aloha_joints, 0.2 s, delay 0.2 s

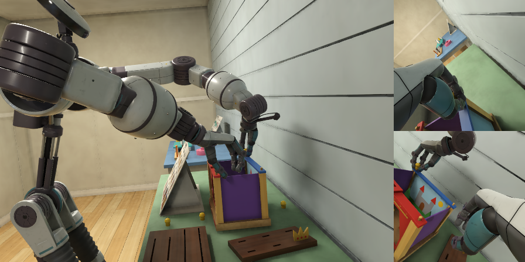R joints 103 70 -113 128 19 -36 72, 609 -217 1003, 28 12 -95, 87 39 30, 27, tips 22 34 153, 30 81 155, 6 81 154. L joints 110 14 -120 76 -94 105 -32, 743 129 987, -11 13 -99, 2 -99 -13, 0, tips 23 -51 150, 30 -58 151, 5 -75 157. Torso joints 537. Base. Camera 474 -1224 1252, 4 99 -11, 100 -5 -9
[1.917, 0.251, -2.101, 1.323, -1.647, 1.830, -0.564, 0.00, 0.023, -0.051, 0.150, 0.030, -0.058, 0.151, 0.005, -0.075, 0.157, 1.794, 1.226, -1.979, 2.231, 0.329, -0.631, 1.264, 0.22, 0.022, 0.034, 0.153, 0.030, 0.081, 0.155, 0.006, 0.081, 0.154, 0.537, 0.000, 0.000, 0.000]

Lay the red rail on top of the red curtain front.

[1.918, 0.251, -2.102, 1.322, -1.647, 1.833, -0.564, 0.00, 0.024, -0.064, 0.145, 0.029, -0.053, 0.149, 0.007, -0.058, 0.151, 1.796, 1.226, -1.977, 2.232, 0.330, -0.632, 1.264, 0.22, 0.022, 0.034, 0.153, 0.030, 0.082, 0.154, 0.006, 0.081, 0.154, 0.536, 0.000, 0.000, 0.000]
